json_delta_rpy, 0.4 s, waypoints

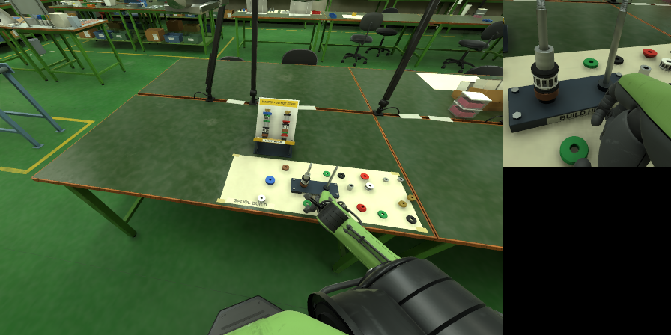R 415 -369 23, 40 18 -90, 42 -91 0, 26, tips 16 19 107, 16 75 107, 7 44 74, -10 40 66. Base. Head -18 48. Camera 125 -25 663, 64 -21 -74, -31 -95 0

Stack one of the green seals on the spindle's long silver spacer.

{"arm": {"position": {"x": 9.3, "y": 4.0, "z": -12.0}, "rotation": {"roll": 0.1, "pitch": 0.1, "yaw": 1.7}, "thumb": {"thumb_x": -0.1, "thumb_y": -0.4, "thumb_z": -0.2}, "index": {"index_x": 0.0, "index_y": 0.1, "index_z": 0.0}, "middle": {"middle_x": 0.0, "middle_y": 0.0, "middle_z": -0.7}, "ring": {"ring_x": 0.0, "ring_y": 0.0, "ring_z": 0.1}}, "head": {"pan": 0.1, "tilt": -0.1}}
